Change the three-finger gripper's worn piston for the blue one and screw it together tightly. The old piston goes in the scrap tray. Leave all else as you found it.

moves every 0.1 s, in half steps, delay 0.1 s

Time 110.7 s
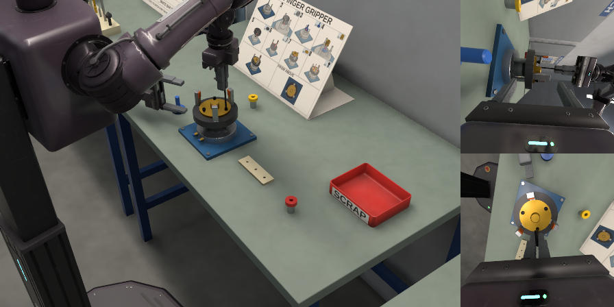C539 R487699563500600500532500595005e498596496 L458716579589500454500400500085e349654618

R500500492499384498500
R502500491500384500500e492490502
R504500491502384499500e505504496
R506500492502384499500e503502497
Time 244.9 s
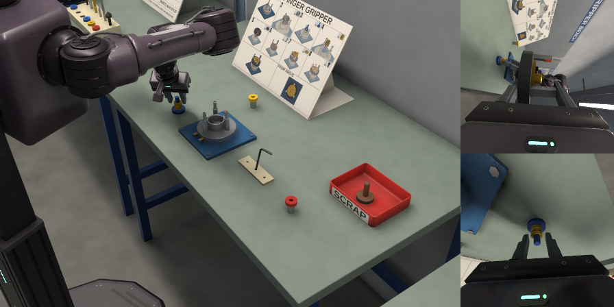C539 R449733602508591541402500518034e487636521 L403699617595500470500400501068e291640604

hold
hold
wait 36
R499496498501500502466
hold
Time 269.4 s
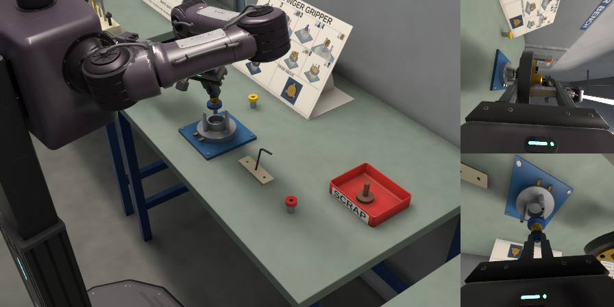C539 R481708568520591538411500546013e512624487 L439699608589500455501400501068e326640614

R498536494
R498530494e499514504
R499522496e498508509
R499516496
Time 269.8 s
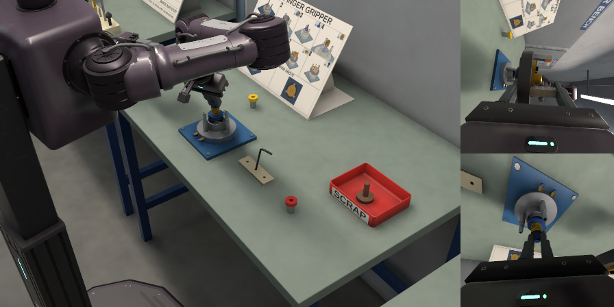C539 R481716568520591538411500545013e512627488 L439699608589500455501400501068e326640614

R499514496
R499514496
hold
hold
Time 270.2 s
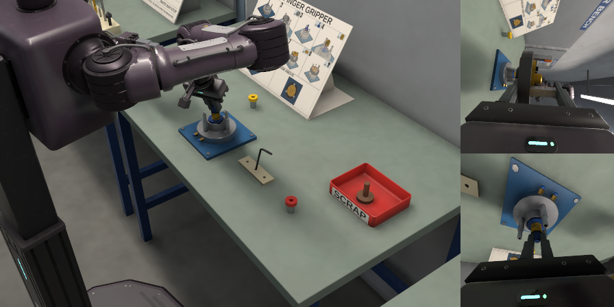C539 R481720568520591538411500546013e512629488 L439699608589500455501400501068e326640614

hold
hold
R501498496
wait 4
R499508496
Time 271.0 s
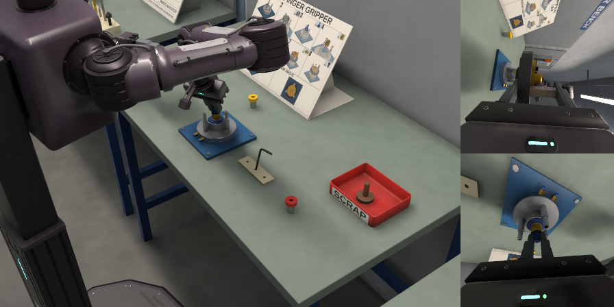C539 R481720568519591538411500546013e512629488 L439699608589500455501400501068e326640614

R499518496500500500514
R499514496
R499502496
hold
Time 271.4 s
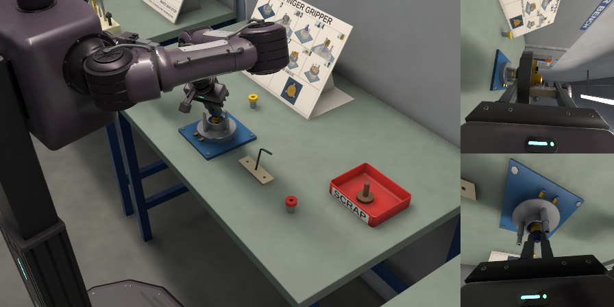C539 R481723568519591538411500546013e512631488 L439699608589500455501400501068e326640614

hold
hold
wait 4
R501498498
hold
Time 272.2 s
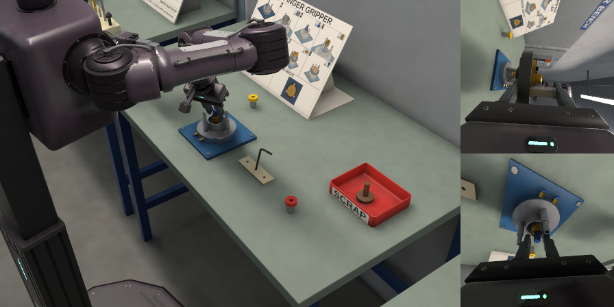C539 R481723568519591538411500545027e512631488 L439699608589500455501400501068e326640614

hold
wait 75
R502464491500496500500
R506430484498490499519
R521422463489474497500
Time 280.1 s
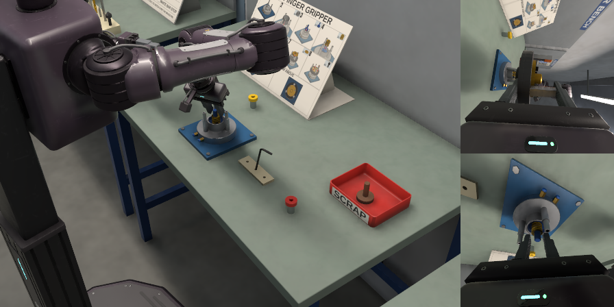C539 R482717568519591538410500544027e512627485 L439699609589500455501400501068e326640614

R537434440482456495500
R552458421477440494500 L508492485
R560482410476430495500e504478405 L520492476
R560496406479426498500e497486409 L534494459
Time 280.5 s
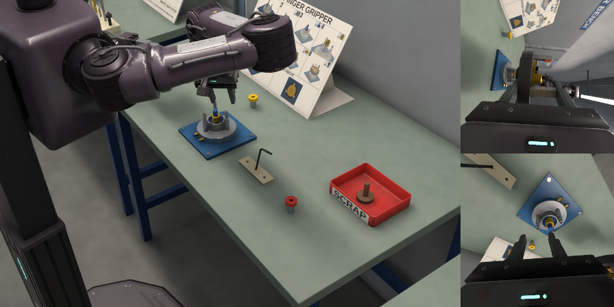C539 R491706554510595530401508508046e514619466 L440699607589500455501400501068e327641614

R560500406481424499500 L545494448
R560506406482424501500 L554496435498502494500
R559512408484424502500 L559494431
R556528411488426503500 L561496429
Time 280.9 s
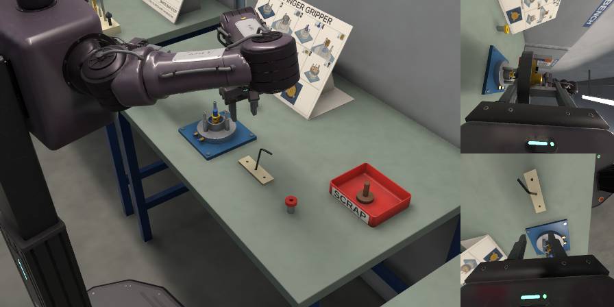C539 R504707534496598518413505452046e512620449 L451700596589500455500400500068e335644617

R550540419491434505500 L561496429e565526517
R529528450495460504500 L561496429
R510508483 L561496429
L553494437498502494500
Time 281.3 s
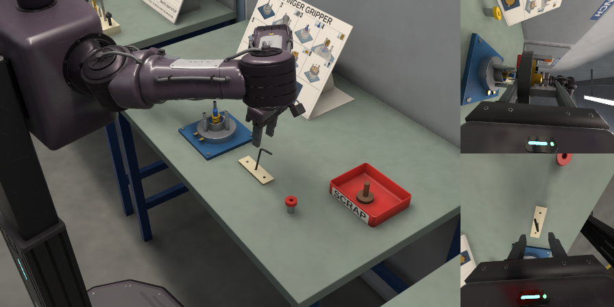C539 R513713521488599510437500422046e511621444 L466701581589500455500400500068e348649620

L540494449
L526492468
L513496480
R496498499 L505504490
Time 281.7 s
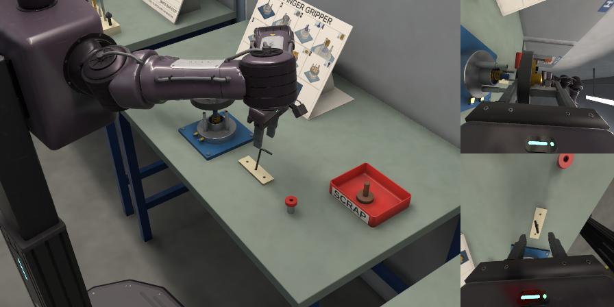C539 R513713521488599510437500422046e511621444 L474701571589500454500400500068e355653620

L501512496e520514498
L498516499
L498516499
L498506499
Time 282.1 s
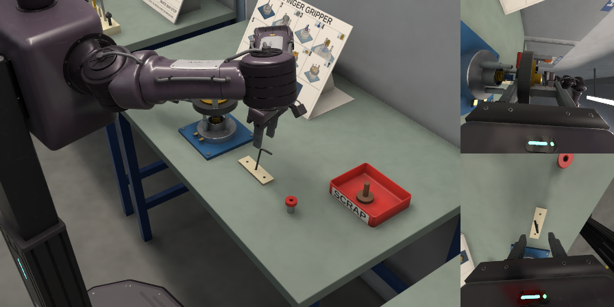C539 R513713521488599509437500422046e511621444 L475706570589500454500400500068e358655620

L498496499
hold
hold
hold
hold
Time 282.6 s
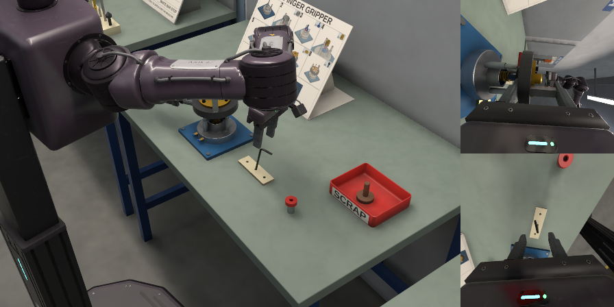C539 R513713521488599510437500422046e511621444 L475707570589500454500400500068e358656620

hold
R496498501
hold
R496498499
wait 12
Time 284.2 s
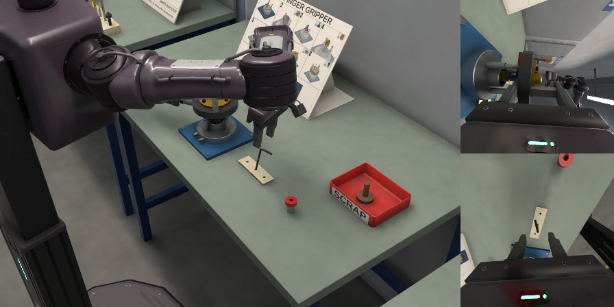C539 R513713521488599510437500422046e511621444 L475707570589500454500400500068e358656620

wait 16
L496496499
L496500501
L496502501
L496502501
L496504499
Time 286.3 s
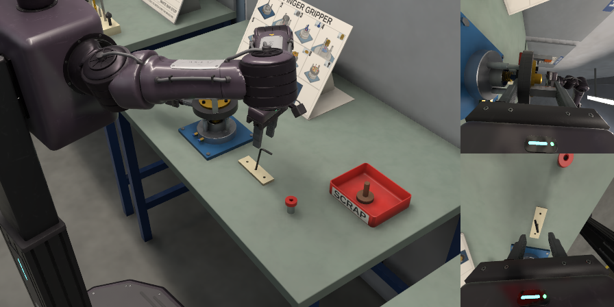C539 R513713521488599510437500422046e511621444 L474709571589500454500400500068e359657620

L496504499
L498504499
L498504499
L498500499
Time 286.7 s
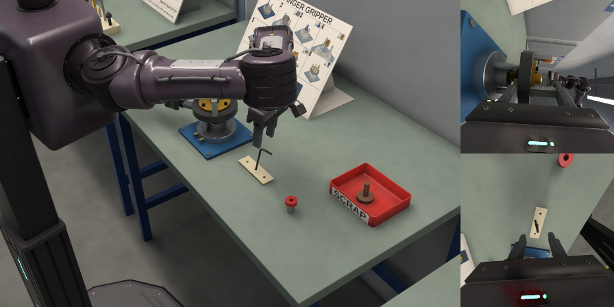C539 R513713521488599510437500422046e511621444 L474712571589500454500400500068e359658619

hold
hold
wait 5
L498496499
L498500499
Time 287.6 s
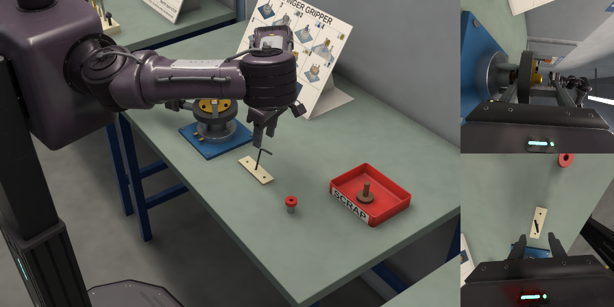C539 R513713521488599510437500422046e511621444 L474712571589500454500400500068e360659619

L498504499
L498504499
L498504499499500496500
L499500498499500498500
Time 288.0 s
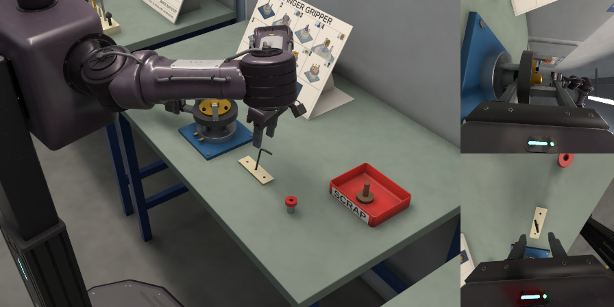C539 R513713521488599510437500422046e511621444 L474715571589500454500400500068e360660618

L498500499
L498500499499500498500
hold
L498500499
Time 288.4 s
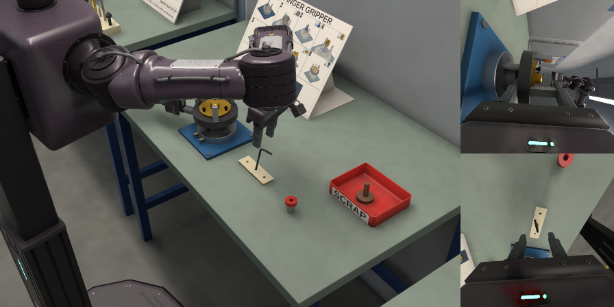C539 R513713521488599510437500422046e511621444 L474715571589500454500400500068e361660618

hold
hold
hold
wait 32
R499520498507488504479 L499500498500500500518
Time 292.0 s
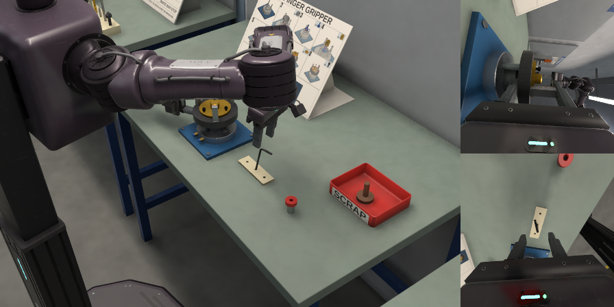C539 R513713521488599510437500422046e511621445 L474715571589500454500400500068e361661618

R501542496514478506500 L496500501
R497548497510484505500 L481500507
R492544502 L460500520
R490534507 L426498538e449476504
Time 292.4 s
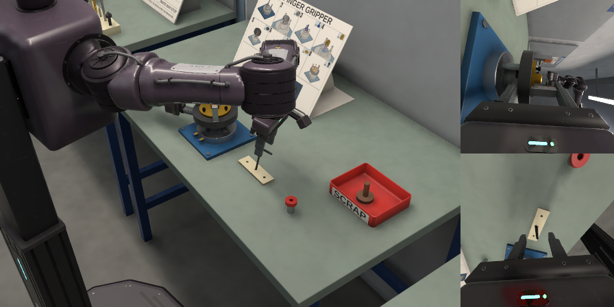C539 R513723521483597514446503416037e511625444 L471716573589500454500400500086e357659618

R491522505499500498463 L406496548e437466504
R494510502e503498512 L434496531
Re502494508 L477498509
hold
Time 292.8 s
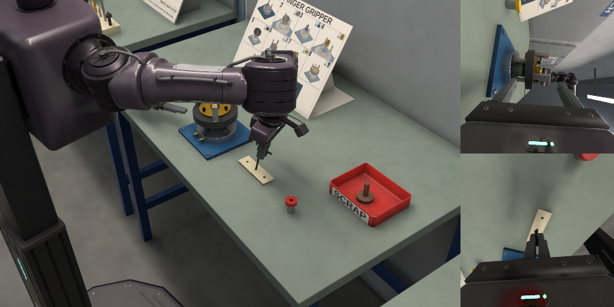C539 R512726522484598514446503416005e512626446 L457716580589500454500400500086e348655619

hold
L499498498
hold
hold
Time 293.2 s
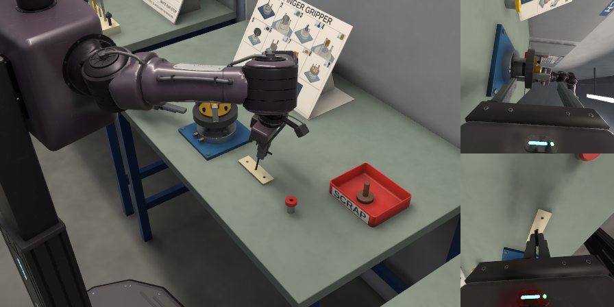C539 R512726522483598514446503416005e512626446 L458716579589500454500400500086e348655619

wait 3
L499498498
R499500498 L499498496
hold
hold
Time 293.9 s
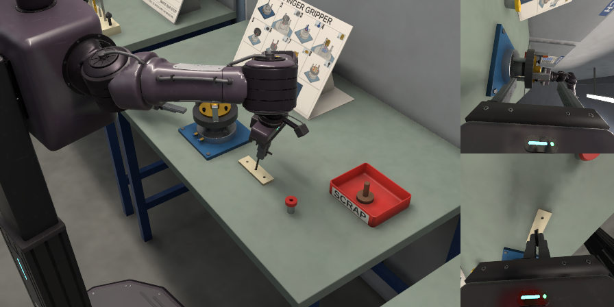C539 R512726522483598514446503416005e512626446 L458715579589500454500400500086e348655619

hold
R503486495
R506464492499500498500
R509424489494502493500
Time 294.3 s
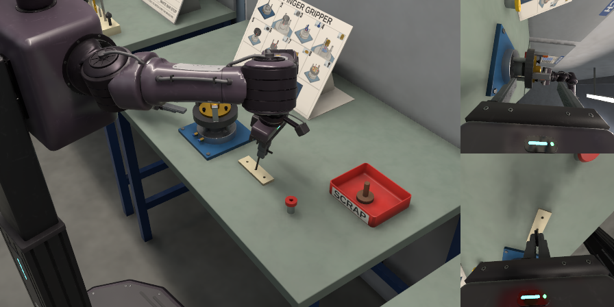C539 R513723521484598514446503416005e511625444 L458716579589500454500400500086e348655619

R511392487488502487500
R513376486485502485500e494450508
R509376489485502485500e490430517
R502388501485504485500e487412533
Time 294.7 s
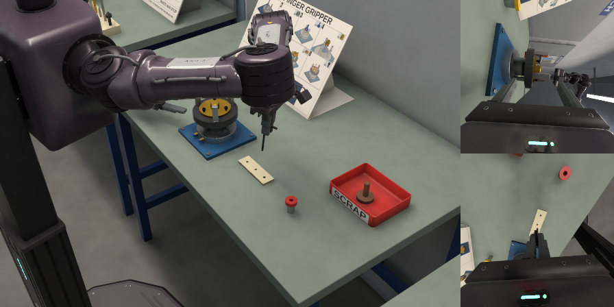C539 R516695519495600505444501417005e509614443 L458715579589500454500400500086e348655619

R492406517488504489500e483410549
R469442551492504494500e489428572
R449476583497504497500
R437494601499504498500
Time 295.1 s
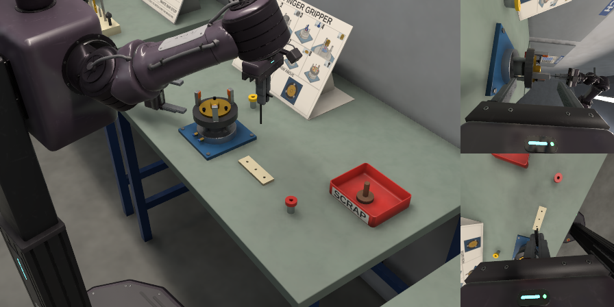C539 R510685529500600500442500419005e507599457 L458715579589500454500400500086e348655619

R433498607500504500500
R432500605
R433502600502504501500e471478608
R443516585502514499500e469486594
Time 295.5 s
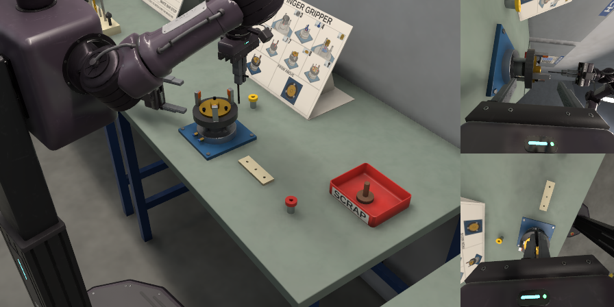C539 R496685553500600499439499421005e504595481 L458716579589500454500400500086e348655619

R456528565502522499500e480508576
R476522534
R496508507502504499500
hold
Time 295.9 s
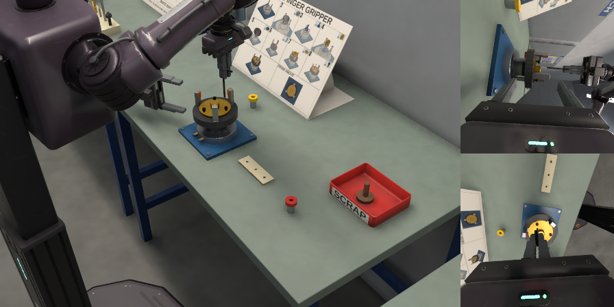C539 R490690562500600499432500427005e501596492 L457716580589500454500400500086e348655619

hold
hold
hold
R499518498500496500500
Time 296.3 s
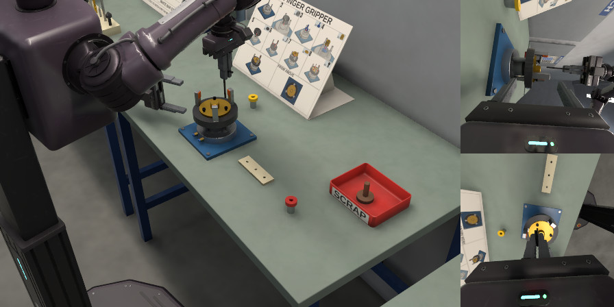C539 R490690562500600500432500427005e501596492 L458715579589500454500400500086e348655619

R501536496501490502500
R501534496
R501522496
R499516496
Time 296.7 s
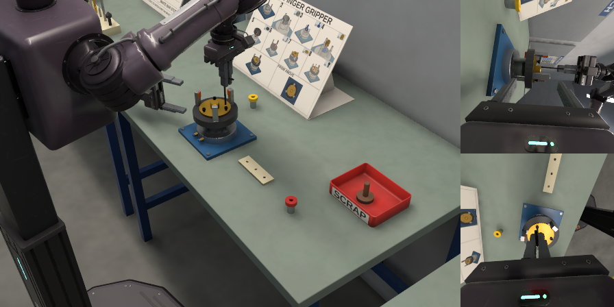C539 R490696562499600500435499424005e502599493 L458716579589500454500400500086e348655619

R499514496
R499508498
hold
hold
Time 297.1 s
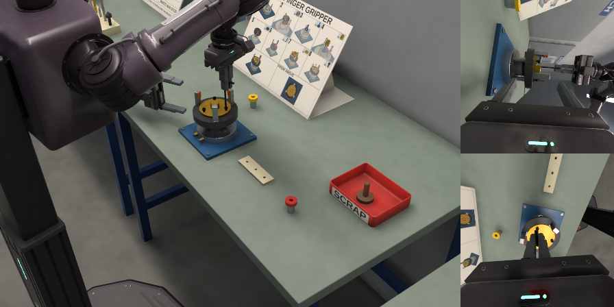C539 R490698562500600499435499424005e502600494 L458715579589500454500400500086e348655619

R497500497502546499500
R495498495502594499500
R495498495500610500500
R493498496501610502500e509522502
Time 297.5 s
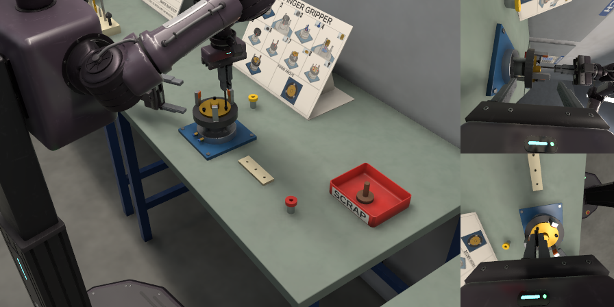C539 R489698561500600499405500470005e504604493 L458715579589500454500400500086e348655619

R493498498502612499500e502504499
R493498498502612499500e501502502
R494498500502610499500e497500505
R494498502500610500500e498502507
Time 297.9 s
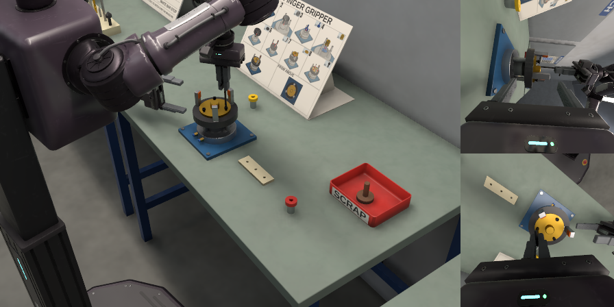C539 R488698562500600500414500551005e505605493 L458715579589500454500400500086e348655619

R495498504500612500500e498504509
R497498503502612499500e498500507
R497498503502610499500e500506506
R499498502502612499500e496500507
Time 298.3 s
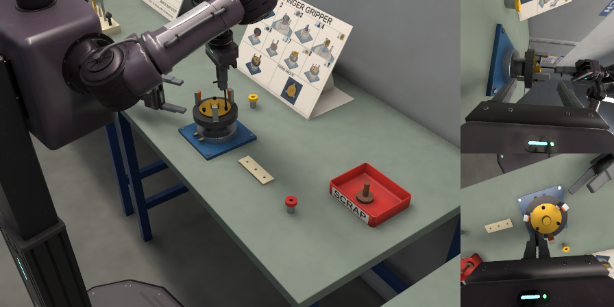C539 R487698563500600500492500600005e505605494 L458715579589500454500400500086e348655619

R501498504500612500500e496500507
R501498504500610500500e495498510
R503498503500612500500
R502498501502612499500e497500505
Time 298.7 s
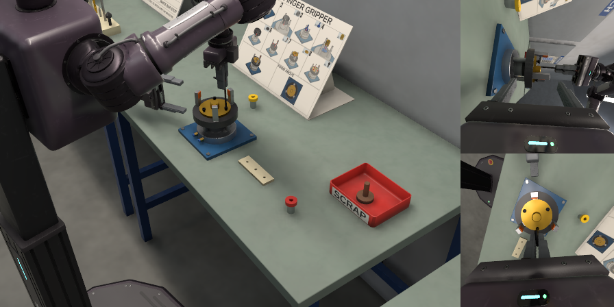C539 R487698564500600499562501579005e504606495 L458715579589500454500400500086e348655619

R504498501502612499500
R504500499500610500500e499502504
R506500498500610500500e497498505
R505500496500612500500e497498505
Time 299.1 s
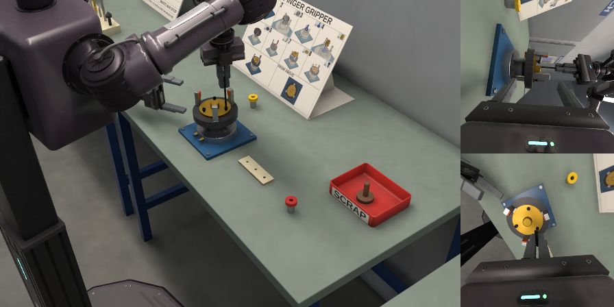C539 R489699565500600500600500506005e504605496 L458715579589500454500400500086e348655619

R505500496500612500500e501502502
R505498495500602500500
R503492495500564500500
R501486496501514502500
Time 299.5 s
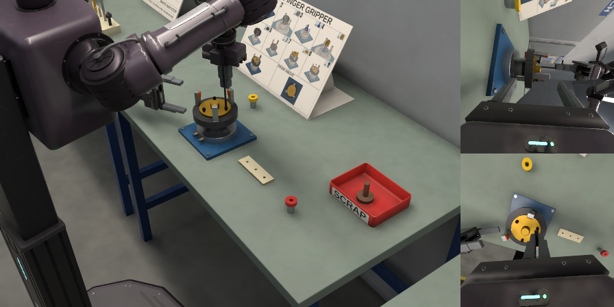C539 R490698564500600499581500441005e505607495 L458716579589500454500400500086e348655619

R497488497500454500500e492484502
R493494498502406499500e486476508
R491498498502388499500
R493498498500386500500
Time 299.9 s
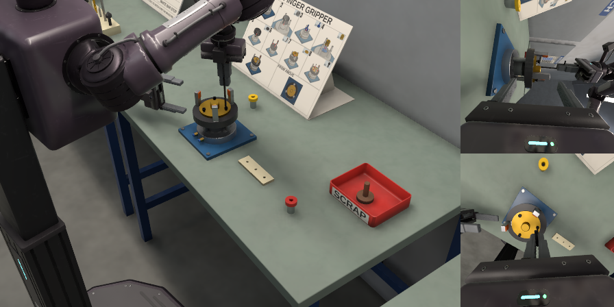C539 R489697565500600500600500494005e503602495 L457715579589500454500400500086e348655619

R495500495500386500500 L501500498
R496498495500384500500
R496498493500384500500
R493498491502384499500e483474505
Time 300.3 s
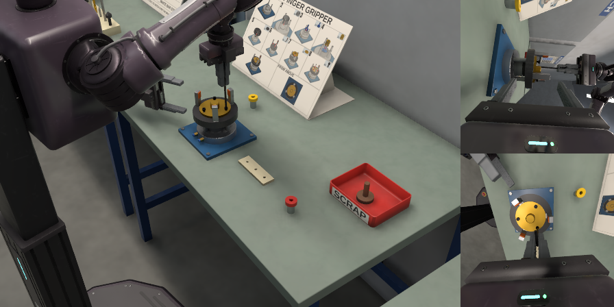C539 R488697564500600499569501573005e500598496 L458716579589500454500400500086e348655619

R495500491502384499500e480470504
R497498490500384500500e480472504
R502498491500384500500e486482502
R502498491500384500500e494492500
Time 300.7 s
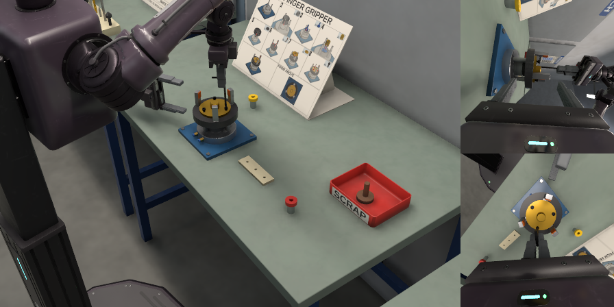C539 R487697563500600500487500599005e496592496 L458716579589500454500400500086e348655619

R504500491500384500500e503502497
R504498491500384500500e499498498
R504498493500384500500e500498500
R505498495501384502500
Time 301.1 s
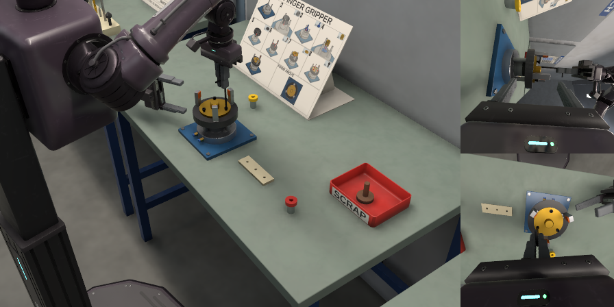C539 R488697562500600499415501553005e496591495 L458716579589500454500400500086e348655619

R505500496501384502500e502502499
R505498496502384499500e506508498
R506498498502384499500e502506501
R506500498500384500500e502506506
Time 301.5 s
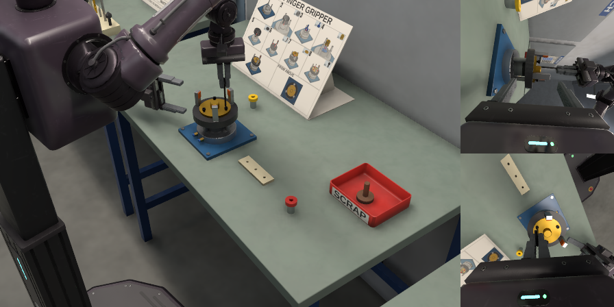C539 R489697562500600500405500468005e497591494 L458716579589500454500400500086e348655619

R506500498500384500500e506512507
R504498501500384500500e502506506
R503498503500384500500e500508508
R501498504500392500500
